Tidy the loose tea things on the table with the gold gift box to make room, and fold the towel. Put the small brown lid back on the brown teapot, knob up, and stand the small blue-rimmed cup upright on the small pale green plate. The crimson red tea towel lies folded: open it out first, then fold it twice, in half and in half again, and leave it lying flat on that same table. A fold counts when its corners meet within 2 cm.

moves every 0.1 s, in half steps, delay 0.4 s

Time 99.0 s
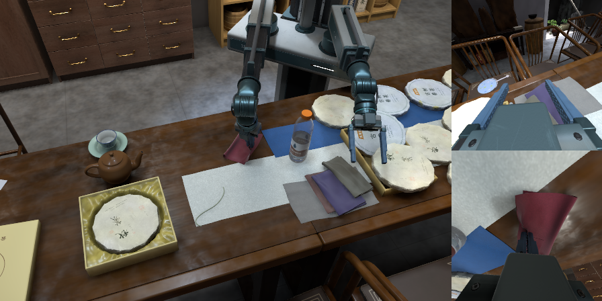C547 R524743486512596527409499542002e520683495 L607711436494544410400500506080e613683517

hold
hold
R502498501500500500505
R512498497
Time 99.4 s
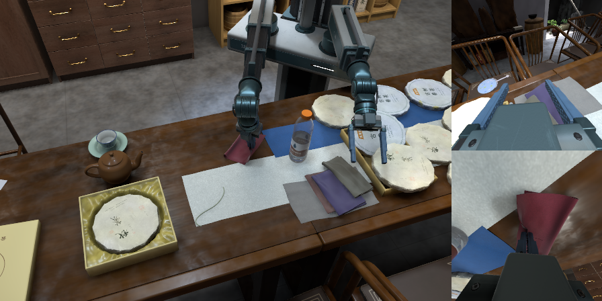C547 R525743486512596527409499542002e520683494 L607711436494544410400500506080e613683517

R520498491500500500516
R526498487
R528498488500500500513
R523498492
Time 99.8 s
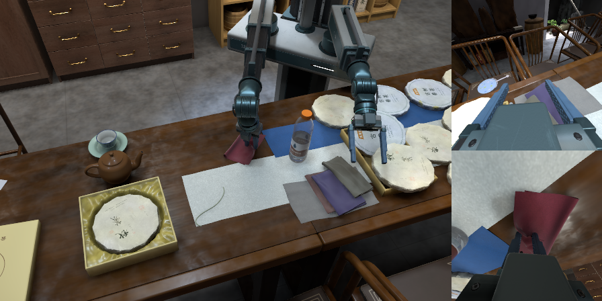C547 R525743486512596527409499542023e520683494 L607711436494544410400500506080e613683517

R515496496
R508496498
hold
hold
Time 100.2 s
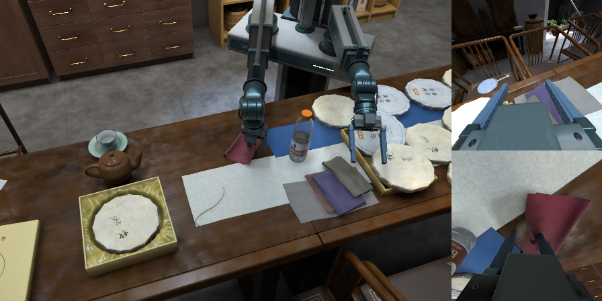C547 R530743483511596527409499542050e525683492 L607711436494544410400500506080e613683517

hold
R501492502 L501492502
R501480502e499482502 L501478502e500482500
R501462502e498466501 L499460502e501466502
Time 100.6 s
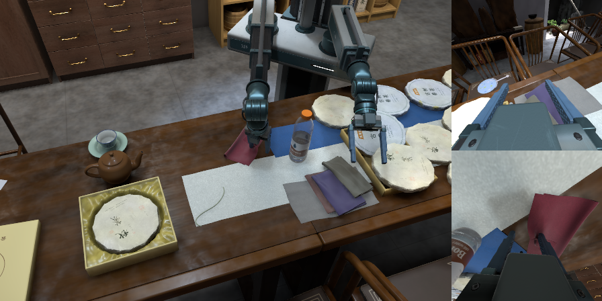C547 R532743482512596527409499542050e526683490 L607711436494544410400500506080e613683517

R501448502e498456499 L499448504e501456502
R501444502e498452499 L499444504e501452502
R499450502e498454501 L501450502e500454500
R499462502e499464502 L501464502e499464498
L501482502
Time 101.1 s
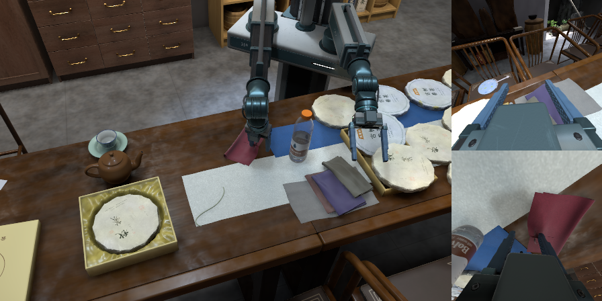C547 R532740482512596527409499542050e526680491 L607707436494544410400500506080e613680517

R501496502
hold
hold
R499496502498500499472
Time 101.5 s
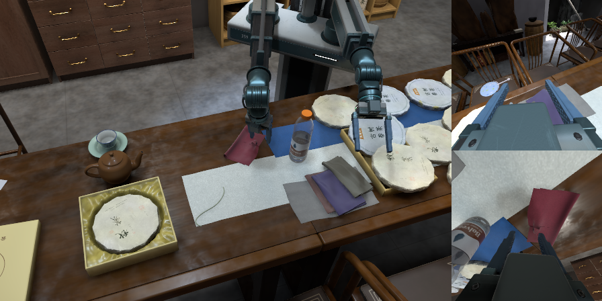C547 R532730482512596527409499542050e526670491 L607698436494544410400500506080e613670517

R497500505493494498500
R492502510487486497500
R490504515481480497500
R488504516476476496500
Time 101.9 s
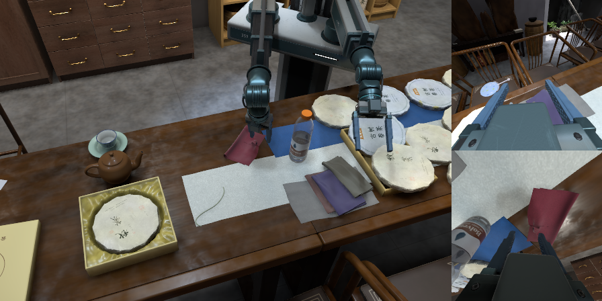C547 R532730482512596527409499542050e526670491 L607698436494544410400500506080e613670517

R486504516477474498500
R486502516475474498500
R486500516475474498500
R486498516475474500500
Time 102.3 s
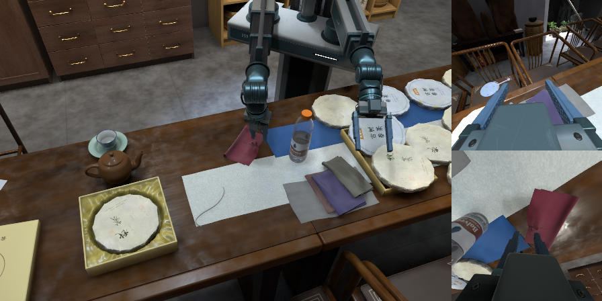C547 R531731484512597520406504534024e525670496 L607698436494544410400500506080e613670517

R485498514476474502500
R486496516476474502500
R486494516476474504500
R486492516476474504500
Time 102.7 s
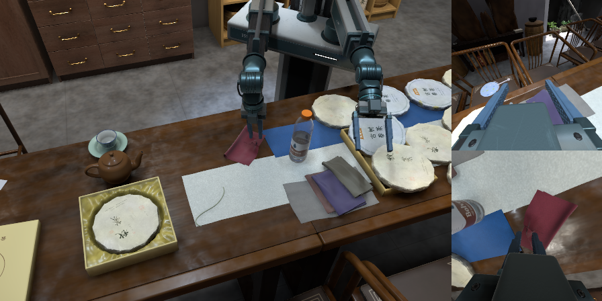C547 R528732487511599505402511514022e523670509 L607698436494544410400500506080e613670517

R488490516476476504500
R488488516477476506500
R489488513479478508500
R490490511483482507500
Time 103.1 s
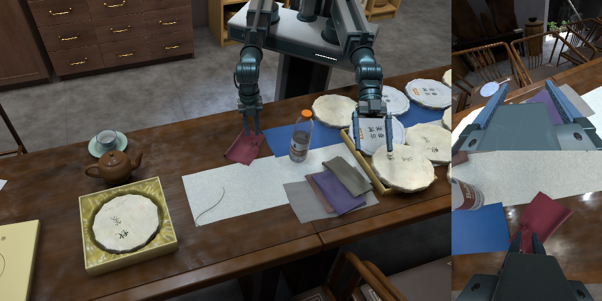C547 R525732490510599489401509493022e522670521 L607698436494544410400500506080e613670517

R494492508
hold
hold
R501496502500500500500
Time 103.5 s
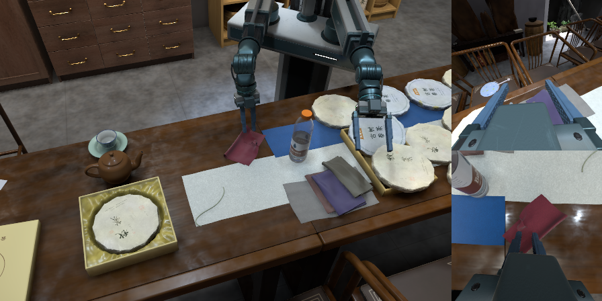C547 R522731492509596475403503475022e521670533 L607698436494544410400500506080e613670517

R501498502
R501508502e500510500 L501508502e500510500
R501524502e500526500 L501524502e500526500
R501538502e500540500 L501538502e500540500
R501540502e500544500 L499540502e500544500
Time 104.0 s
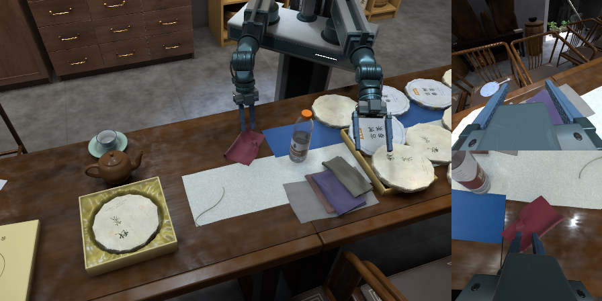C547 R521730493509595471404500470022e520670536 L607698436494544410400500506080e613670517

R501534502e500536500 L499532502e500536500
R501516502e500520500 L501516502e500520500
hold
L501496502
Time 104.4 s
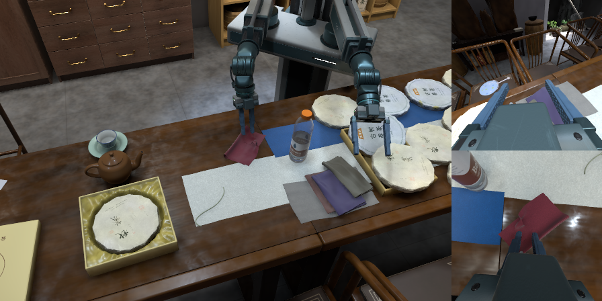C547 R521736493509595472404500471022e520675536 L608704436494544410400500506080e613675517

hold
R498498501
hold
R500498500500492500500
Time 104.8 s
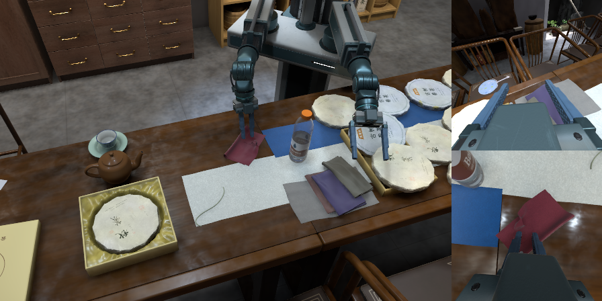C547 R521740493509595472404500471022e520680536 L608707436494544410400500506080e613680517

R502498499500484500500
R501498496500476500500
R499498496500472500500
R498498494500470500500
R501498496500468500500
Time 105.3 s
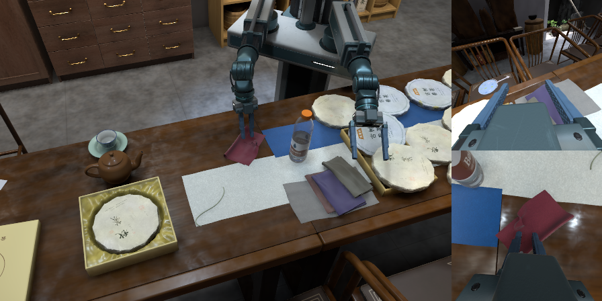C547 R521739493509596472405500469022e520679535 L607707436494544410400500506080e613679517

R501498496500470500500
R501498496498476501500
R499498498498486501500
hold
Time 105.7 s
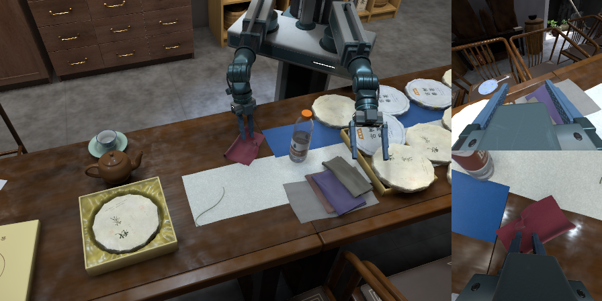C547 R521740492515596474413500451022e517679532 L607707436494544410400500506080e613679517

hold
hold
R501502502 L501502502
R501508502 L501508502
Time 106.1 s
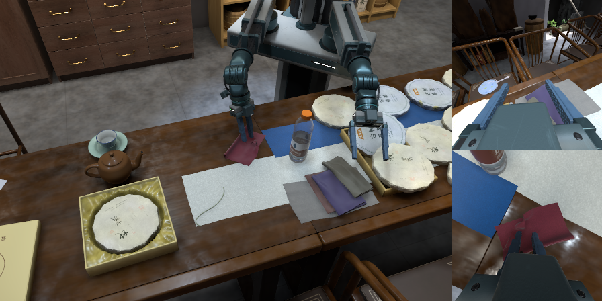C547 R521740491519596477423500437022e515679530 L607707436494544410400500506080e613679517

R501510502 L501508502
hold
hold
hold
hold
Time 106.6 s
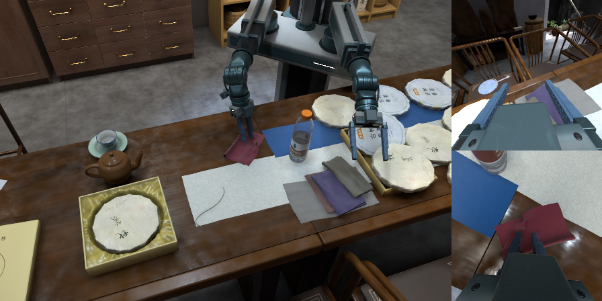C547 R522741491519595477423500436022e515681530 L607708436494544410400500506080e613681517

hold
L499498502
R501500502 L499500502
R501502502 L501502502
R500504500 L501504502
R498506501 L501504502
R499506502 L501506502
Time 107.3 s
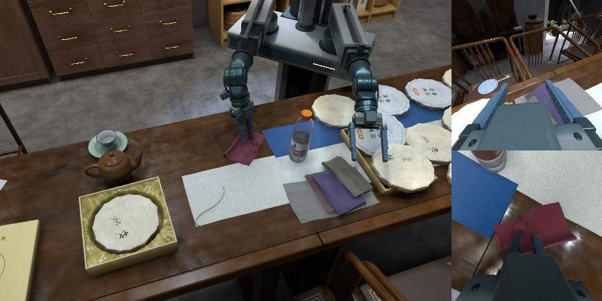C547 R522741491519595477423500437022e515681530 L607709436494544410400500506080e613681517

R501508502 L501506502
R501506502 L501506502
R501506502500500500497 L499506502
R501506502 L499506502
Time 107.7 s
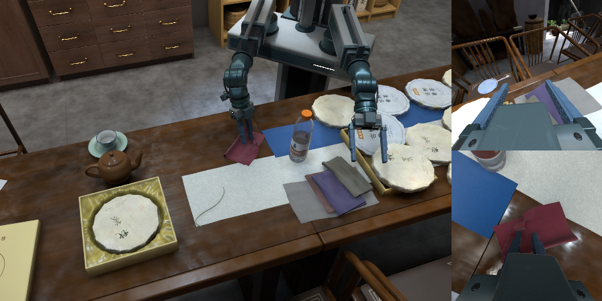C547 R521743491519595477423500437022e515683530 L607710436494544410400500506080e613683517

R501496502e500498500 L500496500e500498500
R500496500501500502496
R499496498500500500508
hold
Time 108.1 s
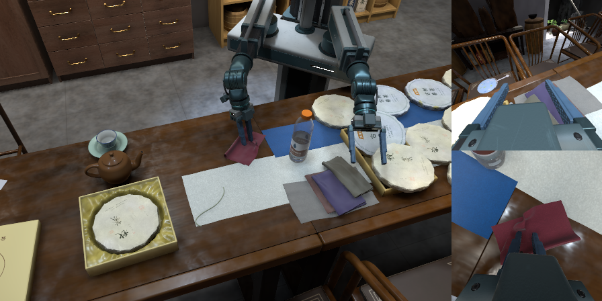C547 R522744491519595477423500437022e515684530 L607712437494544410400500506080e613684517

hold
hold
R500498500498500501490
R500498500498500501490
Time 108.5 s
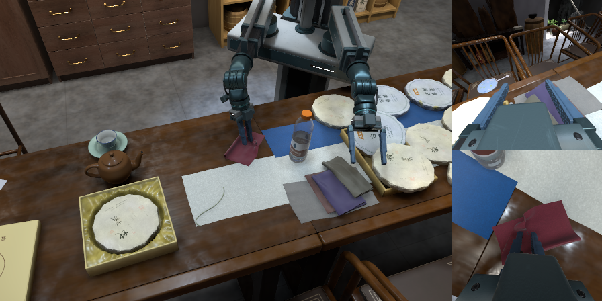C547 R521744491519595477423500437018e515684530 L608712436494544410400500506080e613684517

R501498502500500500490
hold
R501498502500500500495
R501498502500500500495
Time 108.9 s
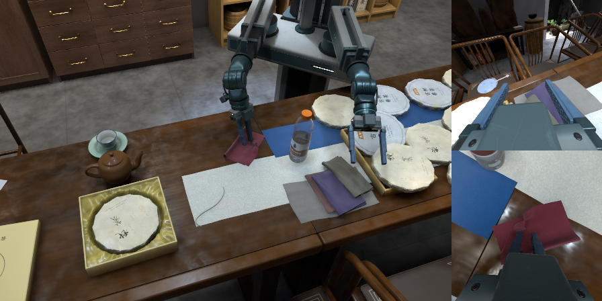C547 R521744491519595476423500437020e515684530 L607712436494544410400500506080e613684517

R501498502500500500495
hold
hold
hold
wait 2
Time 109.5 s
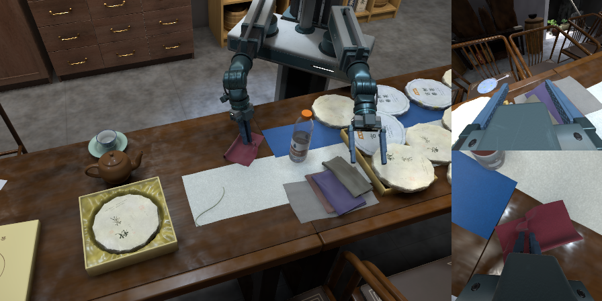C547 R522744491519595477423500437010e515684530 L608712436494544410400500506080e613684517

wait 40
R498496501 L501494502
R498484501e498488501 L501484502e501488502
R501470502e501474502 L501470502e500474500
R501462502e501466502 L501462502e500466500
R501468502e501472502 L501468502e500472500
R501482502e501486502 L499482502
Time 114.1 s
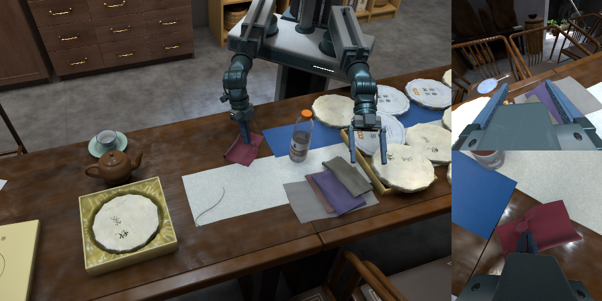C547 R521744491519595477423500437002e515684529 L608712436494544410400500506080e613684517

hold
hold
hold
hold
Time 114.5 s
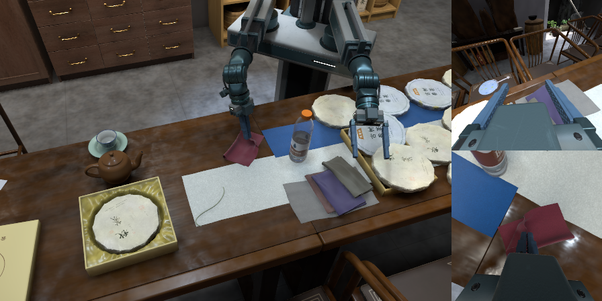C547 R521738491519595477423500437002e515678529 L608705436494544410400500506080e613678517

R505498505500508500500
R512498507500518500500
R520498511500526500500
R523498515501530502500
R524498514501532502500
R524498514500532500500
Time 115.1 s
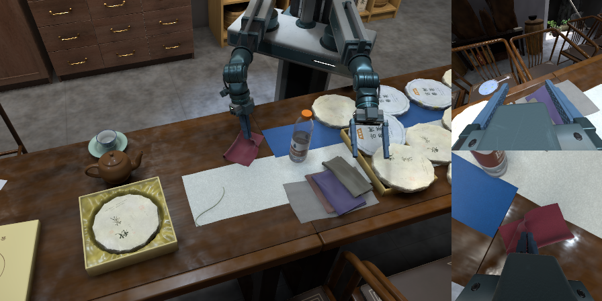C547 R522738491519595477421500438002e515678530 L607705436494544410400500506080e613678517

R524498512500532500500
R523498515500530500500
R523498515500530500500
R524496514498532499500
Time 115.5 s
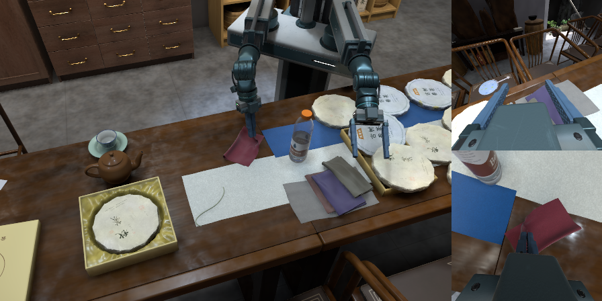C547 R526738493513596474410500456002e522678534 L607705436494544410400500506080e613678517

R521496511498528499500
R517498510499522498500
R508498506500512500500
hold
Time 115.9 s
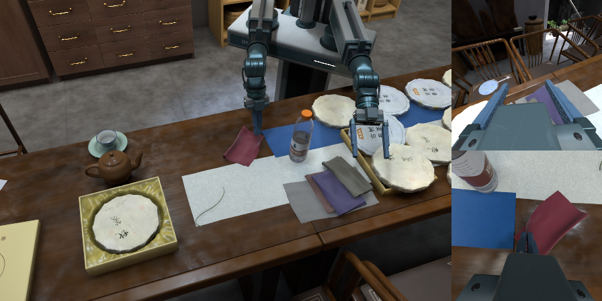C547 R531738496506596472403500477002e530678538 L607705436494544410400500506080e613678517

hold
hold
hold
R501502502 L501502502
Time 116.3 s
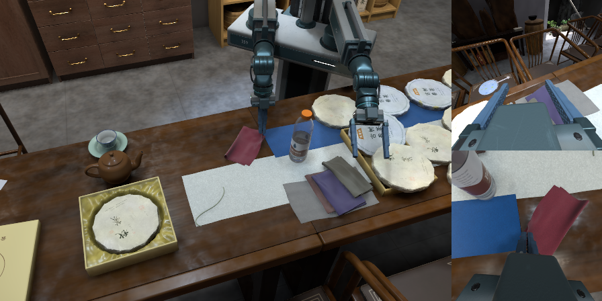C547 R535738497502595470400500493002e535678541 L607705436494544410400500506080e613678517

R501514502e501516502 L501514502e500516500
R501526502e500528500 L501526502e500528500
R500528500e500532500 L501528502e500532500
R500518500e500522500 L501518502e500522500
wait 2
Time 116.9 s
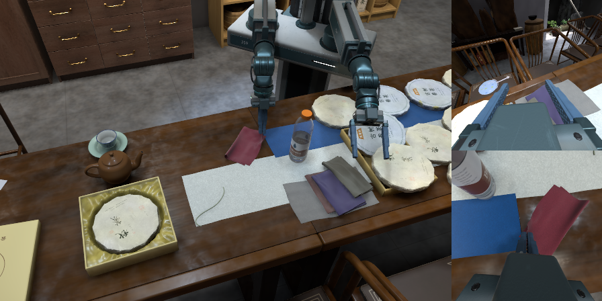C547 R535739497502595470400500493002e535679541 L608707436494544410400500506080e613679517

R501496502500500500516
hold
hold
hold
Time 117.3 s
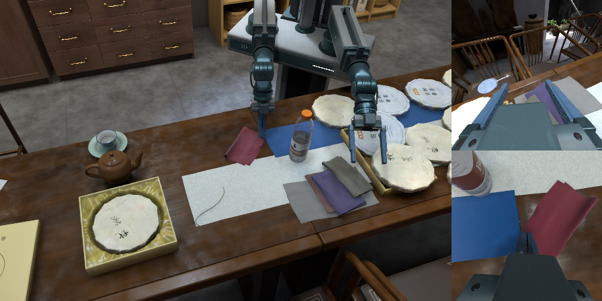C547 R535743497502595470400500493002e535684541 L608711436494544410400500506080e613684517

R499498502500500500503
R505498503
R514498505500502500508
R518498506
R519498503500500500506
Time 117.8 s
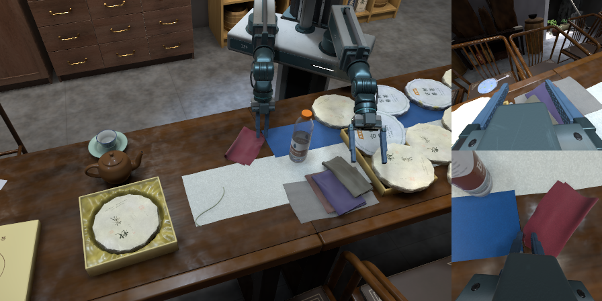C547 R535743497502595470400500493018e535683541 L608711436494544410400500506080e613683517

R517498502
R515498502
R509498504
hold
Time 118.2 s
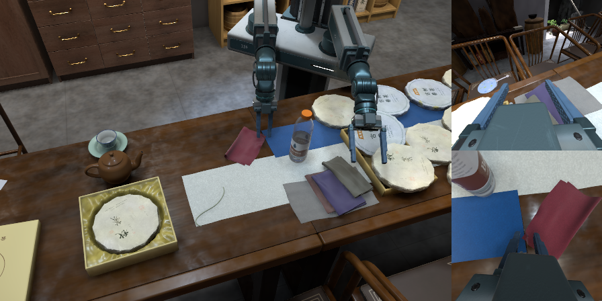C547 R537743498502596470400500494029e537683541 L608711436494544410400500506080e613683517

hold
hold
R500492500 L501490502
R500478500e501480502 L501476502e500480500
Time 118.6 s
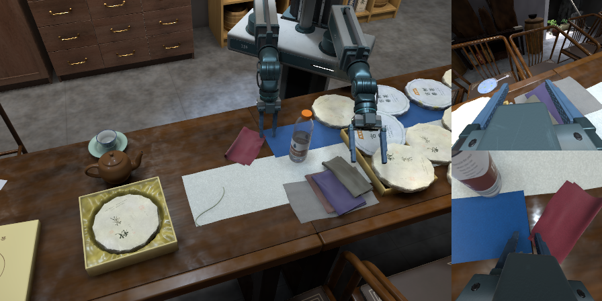C547 R540743498502596471400500493035e539683541 L608711436494544410400500506080e613683517

R501460502e501464504 L499460502e500464500
R499448502e500456506 L499448502e500456500
R499444502e500454506 L499444502e501454502
R501450502e501454502 L501452502e500454500
R501464502e500466500 L501466502e499466498
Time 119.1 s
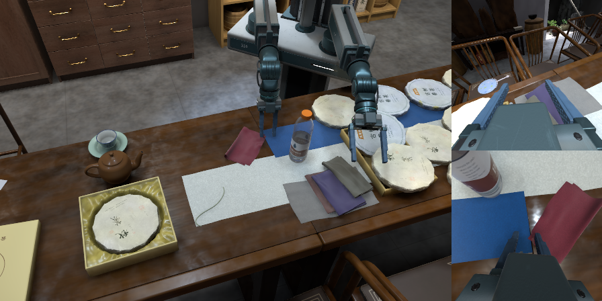C547 R540742498502596471400500493035e539682541 L608709436494544410400500506080e613682517

hold
hold
hold
hold
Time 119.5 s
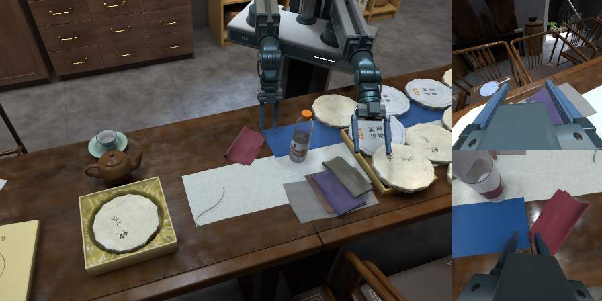C547 R540732498502595470400500493035e539672542 L608699437494544410400500506080e613672518

R492496500500494500466
R481496499500486500500
R472498497500478500500
R470498497500474500500
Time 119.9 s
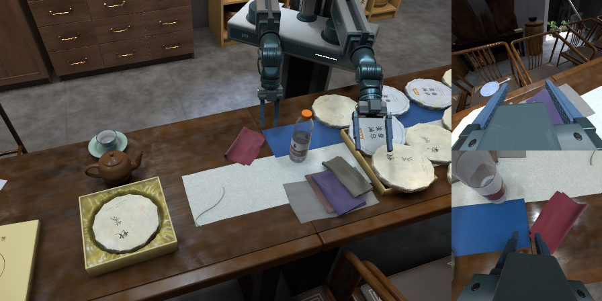C547 R540730498502596471400500493035e539670541 L608698437494544410400500506080e613670517

R472496497500476500500
R477496500498480501500
R488496501 L501496502
R496498501500496500500
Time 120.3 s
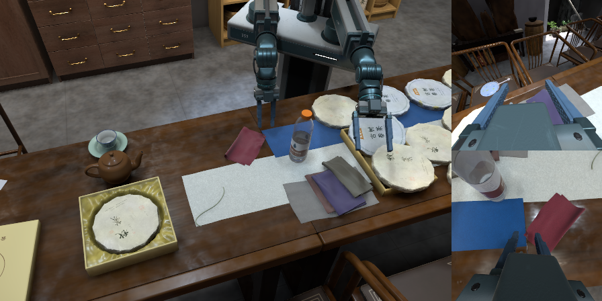C547 R537730497505596471401500484035e535670541 L608698437494544410400500506080e613670517

hold
hold
hold
R499508502e501510502 L499506502e500510500
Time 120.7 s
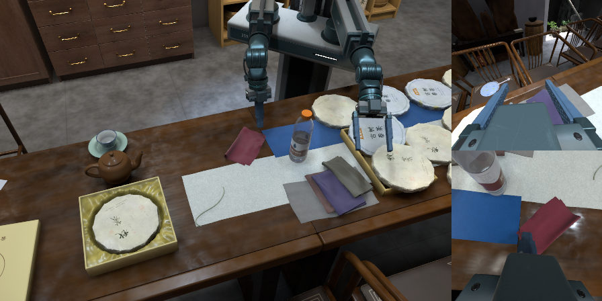C547 R532730497509595471404500471000e529670540 L608698437494544410400500506080e613670517

R499524502e501526502 L499524502e500526500
R501540502e501540498 L500540500e499540498
R500548500e501546498 L500548500e499546498
R500550500e501546498 L501548502e499546498
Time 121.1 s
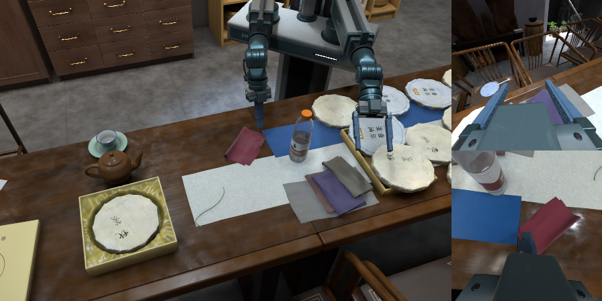C547 R532730497509595472405500470000e529670539 L608698437494544410400500506080e613670517

R501542502e501544502 L499540502e501544502
R501526502e501528504 L501524502e501528502
hold
R499496502
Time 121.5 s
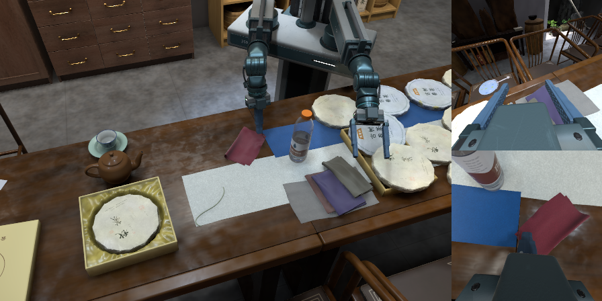C547 R532739497509596472405500470000e529677539 L608707436494544410400500506080e613677517

hold
L499496502
hold
R504498501
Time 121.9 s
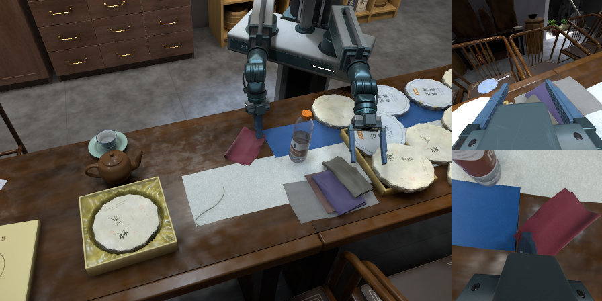C547 R532744497509595471405500470000e529684539 L608711436494544410400500506080e613684517

R511498503
R519498508
R521498509
R523498508
R520498507
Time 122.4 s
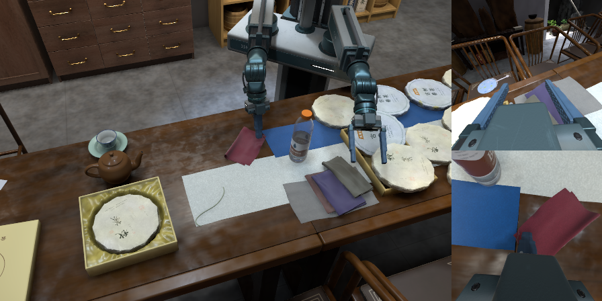C547 R532744497509595471405500470000e529684540 L607711436494544410400500506080e613684517

R514498507
hold
R502498501
hold
